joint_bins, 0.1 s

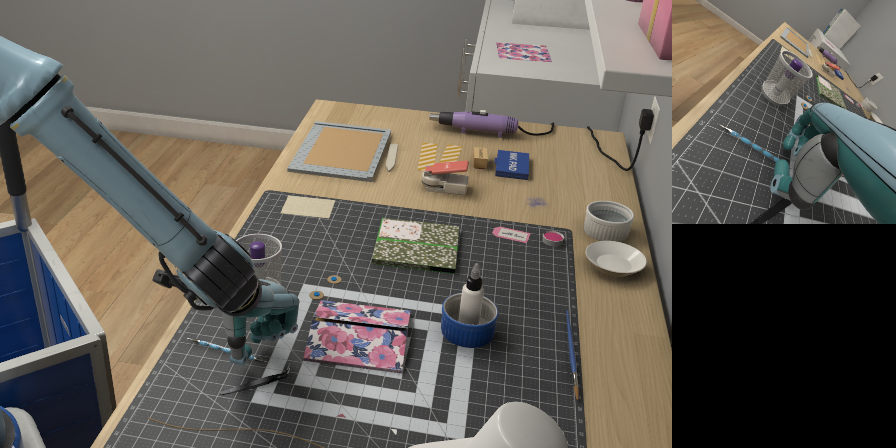R joints -58 -5 23 122 58 41 -114, 380 432 20, 0 0 -100, -58 82 0, 9, tips 21 37 128, 21 75 129, 8 52 89, -12 48 79, -26 46 71. Camera 1239 8 814, -72 47 -51, 54 84 3

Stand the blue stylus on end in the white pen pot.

128 129 128 128 130 127 125 20 128 128 128 128 128 128 128 128 128 128 128 128 128 128 128
